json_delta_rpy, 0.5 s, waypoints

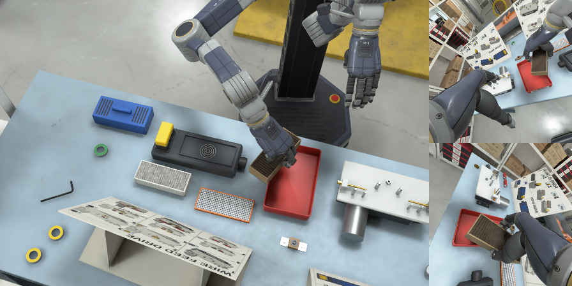R 603 -175 1001, 0 0 -100, 61 80 0, 55, tips 15 14 124, 24 83 125, 6 83 125, -10 43 56, -22 42 51. L 477 -4 1141, 0 0 -100, -100 0 0, 96, tips 15 12 123, 21 -106 124, 4 -106 125, -13 -107 122, -28 -104 102. Camera 1210 -299 2165, -48 -3 -88, -4 100 -1

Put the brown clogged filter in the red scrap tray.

{"right": {"position": {"x": 16.8, "y": 51.6, "z": -15.9}, "rotation": {"roll": 0.2, "pitch": -0.2, "yaw": 20.2}, "grip": 0.41, "thumb": {"thumb_x": 1.2, "thumb_y": 23.9, "thumb_z": -4.2}, "index": {"index_x": -0.8, "index_y": -12.6, "index_z": -1.0}, "middle": {"middle_x": -0.8, "middle_y": -12.6, "middle_z": -2.2}, "ring": {"ring_x": -0.1, "ring_y": -0.6, "ring_z": 0.1}, "little": {"little_x": 0.3, "little_y": 0.0, "little_z": -0.1}}, "left": {"position": {"x": -0.2, "y": -0.1, "z": 0.2}}}
